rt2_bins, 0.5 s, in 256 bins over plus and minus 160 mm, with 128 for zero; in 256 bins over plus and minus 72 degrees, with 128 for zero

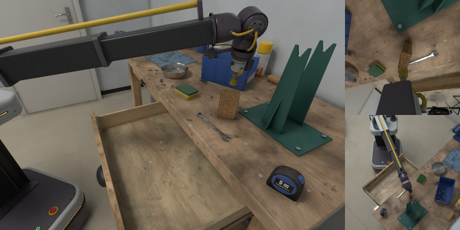R 1008 360 1023, -6 16 -99, 51 -84 -17, 40. Camera 1000 -251 1302, -26 77 -58, 95 32 1

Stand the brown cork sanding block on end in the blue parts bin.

0 128 129 128 115 122 135 0
